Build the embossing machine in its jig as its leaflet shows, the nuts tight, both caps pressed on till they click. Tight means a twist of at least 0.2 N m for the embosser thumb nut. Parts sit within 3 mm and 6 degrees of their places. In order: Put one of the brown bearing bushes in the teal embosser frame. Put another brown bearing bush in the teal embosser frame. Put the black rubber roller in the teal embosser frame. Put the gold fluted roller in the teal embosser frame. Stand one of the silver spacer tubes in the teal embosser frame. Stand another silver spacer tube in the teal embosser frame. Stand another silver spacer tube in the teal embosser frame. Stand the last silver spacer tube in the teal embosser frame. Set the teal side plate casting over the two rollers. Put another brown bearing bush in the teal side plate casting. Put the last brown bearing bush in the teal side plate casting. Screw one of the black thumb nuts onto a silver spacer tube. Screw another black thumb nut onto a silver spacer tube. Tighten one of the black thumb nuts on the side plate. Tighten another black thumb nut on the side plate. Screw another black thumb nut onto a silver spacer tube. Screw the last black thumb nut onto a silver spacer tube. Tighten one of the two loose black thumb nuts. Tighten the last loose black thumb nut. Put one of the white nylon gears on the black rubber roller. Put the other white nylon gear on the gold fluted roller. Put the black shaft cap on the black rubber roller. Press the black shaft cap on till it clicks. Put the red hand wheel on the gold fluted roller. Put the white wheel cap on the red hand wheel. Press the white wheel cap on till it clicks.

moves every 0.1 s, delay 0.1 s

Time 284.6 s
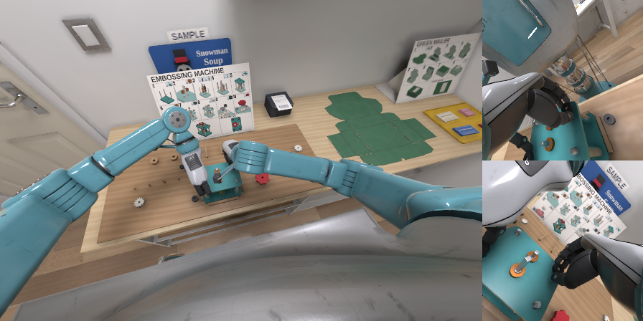C558 R491619325498600505470495595017t516529624i524562625m506562625e571590294 L467620302503600495452506587017t515470624i524437625m506438625e411572276

hold
Rt501511497i498494498m500497499
Rt501507498i499496499m500498499 Lt500491498i499503499m500503499
R500500500500499499500t500501500i500499500m500499500 Lt500499500i500501500m500501500
R500499500500490499500t500499500i500501500m500501500 L500500498500491501500t500501500i500499500m500499500
R501498500500469499500t500499500i500501500m500502500 L500498498500469501500t500501500i500498500m500498500
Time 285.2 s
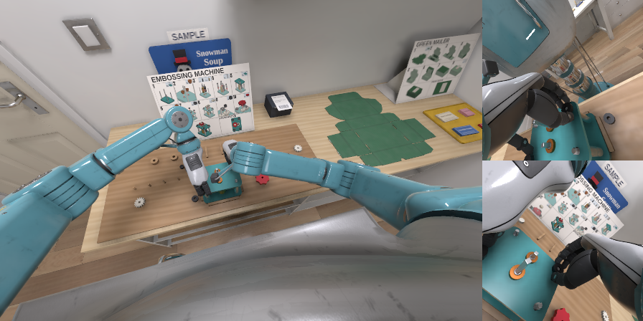C558 R491619325498600505466495594020t516528624i525563626m506563625e572590295 L467620302502600495448505586020t514472624i524437625m506437625e410572276

R501496499500451500500t500498500i500502500m500503500e542469517 L499496499500450500500t500501500i500497500m500497500
R501496499499442500500t500498500i500502500m500503500 L499496499500442499500t501501500i500497500m500497500
R500497499499442500500t499495500i500506499m500505500 L499496499500443499500t501503499i500496500m500495500
R500497501499446501500t499497500i499507499 L499497499500446499500t501504500m500495500
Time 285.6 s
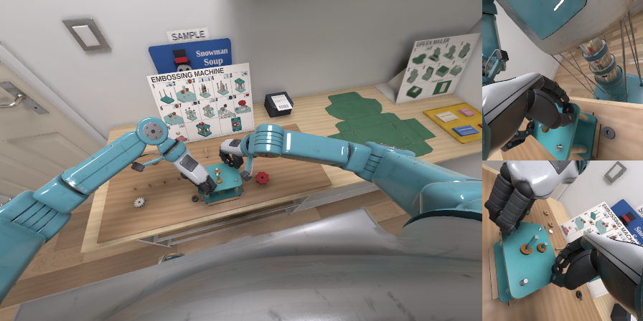C558 R491618325497600503411496546026t516525624i525566625m506567625e586576302 L467618302504600498404505528025t515474624i524433625m506433625e396576261

R500497501499449501500i499505500m500503500 L500498500500449499500i500497501m501496500
R500498502499451501500i499501500 L500499500500451499500t500501500
R500498501499451501500 L500499499500452500500
R499499500499449501500i500499500 L500500499500450500500
